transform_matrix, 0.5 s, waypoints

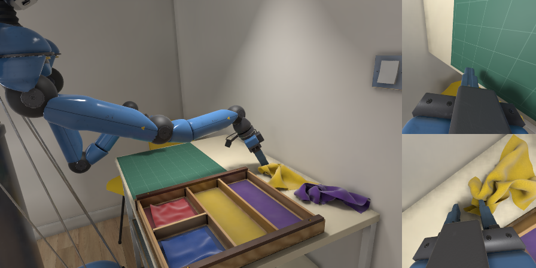R 816 -180 830, 42 -21 -88, -43 -90 0, 46. L 526 234 863, 64 -1 -77, -77 1 -64, 0. Base. Camera 195 -1021 1286, 37 88 -31, 91 -41 -7
right matrix: 0.796 -0.430 0.425 0.816 -0.377 -0.903 -0.207 -0.180 0.473 0.004 -0.881 0.830; gripper: 0.046
left matrix: -0.016 -0.765 0.643 0.526 -1.000 0.013 -0.009 0.234 -0.001 -0.644 -0.765 0.863; gripper: 0.000
base: 0.000 0.000 0.000

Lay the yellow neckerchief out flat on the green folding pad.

right matrix: 0.797 -0.430 0.425 0.818 -0.378 -0.903 -0.206 -0.180 0.472 0.004 -0.881 0.810
left matrix: -0.016 -0.765 0.643 0.526 -1.000 0.013 -0.009 0.233 -0.001 -0.643 -0.766 0.863
